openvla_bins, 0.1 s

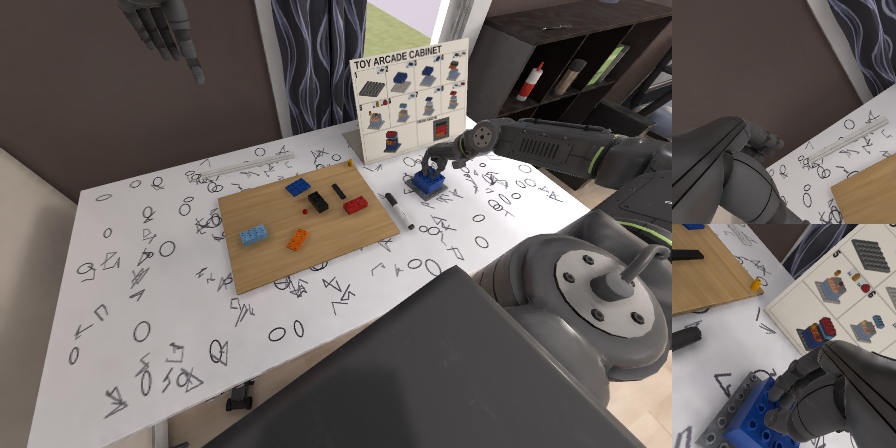R 273 -147 718, 0 58 82, -57 -67 47, 7, tips 13 30 105, 20 49 105, 6 49 105, -8 34 55, -18 32 50. L -213 -233 359, 0 58 81, 55 68 -48, 81, tips 13 10 103, 18 -89 104, 3 -90 105, -11 -90 102, -24 -88 86. Base. Head -33 55. Camera 1279, 0 -58 -82

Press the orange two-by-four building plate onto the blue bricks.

125 127 124 128 128 128 105 128 124 128 128 132 128 128 132 128 128 128 128 128 128 128 128 128 128 128 128 128 255 128 128 128 128 128 128 128 128 128 128 128 128 128 128 128 128 128 128 128 128
